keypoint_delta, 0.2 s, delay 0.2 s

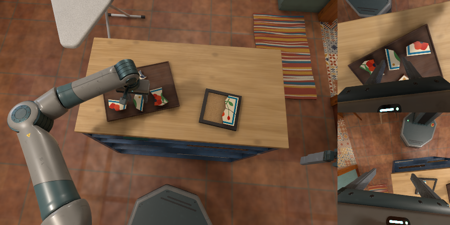R 482 695 37, 0 100 0, -94 0 33, 128. L -143 932 354, 0 100 0, -100 0 10, 62. Camera 1831, 0 95 30, 100 0 0

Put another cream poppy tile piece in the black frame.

R500500500500500500500500500 L500514500499500500499500500
